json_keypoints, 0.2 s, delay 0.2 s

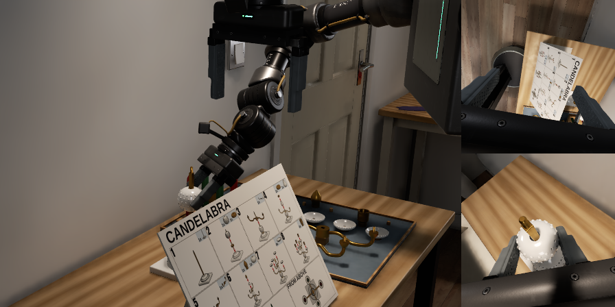R 558 -167 970, 62 35 -71, 49 -87 0, 54. L 420 294 1308, 0 0 -100, 87 -50 -1, 110. Camera 399 1167 1507, 6 -95 -31, -100 -7 3
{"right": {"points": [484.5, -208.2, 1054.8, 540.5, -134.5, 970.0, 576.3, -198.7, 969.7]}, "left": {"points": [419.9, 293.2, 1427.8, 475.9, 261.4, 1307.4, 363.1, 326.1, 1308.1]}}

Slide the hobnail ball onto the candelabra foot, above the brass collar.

{"right": {"points": [481.7, -206.7, 983.7, 540.1, -137.3, 899.0, 571.1, -192.8, 898.8]}, "left": {"points": [419.5, 294.1, 1427.6, 475.5, 262.3, 1307.3, 362.7, 326.9, 1308.0]}}
